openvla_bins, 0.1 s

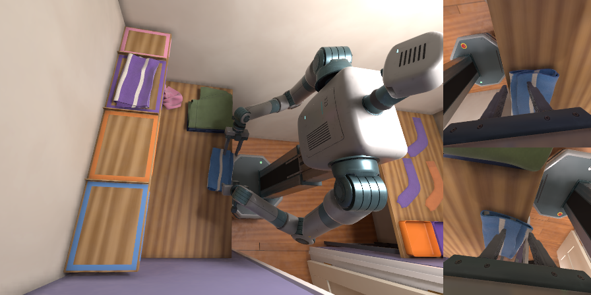R 53 34 1254, -22 78 58, 97 10 23, 61. L 39 214 1187, -19 1 98, -98 -8 -19, 55. Base. Camera 1202, 17 -34 -92

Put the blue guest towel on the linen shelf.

130 130 129 124 125 127 126 128 129 129 122 127 127 109 128 128 128
